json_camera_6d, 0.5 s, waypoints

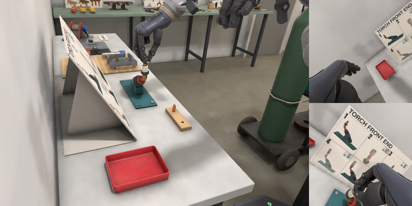R -26 -147 748, -13 87 48, -94 5 -34, 0, tips 16 39 124, 24 52 125, 6 54 126, -10 43 56, -22 42 51. L 165 -141 384, -4 87 50, 94 -13 31, 96, tips 15 12 123, 21 -106 124, 4 -106 125, -13 -107 122, -28 -104 102. Base. Camera 421, 5 -86 -50
{"right": {"position": [-0.026, -0.147, 0.748], "rotation": [0.323, 0.490, -0.810, -0.938, 0.052, -0.343], "gripper": 0.000, "thumb": [0.016, 0.039, 0.124], "index": [0.024, 0.052, 0.125], "middle": [0.006, 0.054, 0.126], "ring": [-0.010, 0.043, 0.056], "little": [-0.022, 0.042, 0.051]}, "left": {"position": [0.165, -0.141, 0.384], "rotation": [-0.331, -0.484, 0.810, 0.943, -0.129, 0.308], "gripper": 0.096, "thumb": [0.015, 0.012, 0.123], "index": [0.021, -0.106, 0.124], "middle": [0.004, -0.106, 0.125], "ring": [-0.013, -0.107, 0.122], "little": [-0.028, -0.104, 0.102]}, "base": [0.000, 0.000, 0.000]}

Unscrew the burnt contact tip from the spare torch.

{"right": {"position": [-0.028, -0.149, 0.749], "rotation": [0.633, 0.416, -0.653, -0.766, 0.216, -0.605], "gripper": 0.000, "thumb": [0.013, 0.051, 0.119], "index": [0.023, 0.046, 0.123], "middle": [0.006, 0.046, 0.122], "ring": [-0.010, 0.043, 0.056], "little": [-0.021, 0.041, 0.052]}, "left": {"position": [0.165, -0.141, 0.383], "rotation": [-0.331, -0.485, 0.810, 0.943, -0.129, 0.308], "gripper": 0.096, "thumb": [0.015, 0.012, 0.123], "index": [0.021, -0.106, 0.124], "middle": [0.004, -0.106, 0.125], "ring": [-0.013, -0.107, 0.122], "little": [-0.028, -0.104, 0.102]}, "base": [0.000, 0.000, 0.000]}
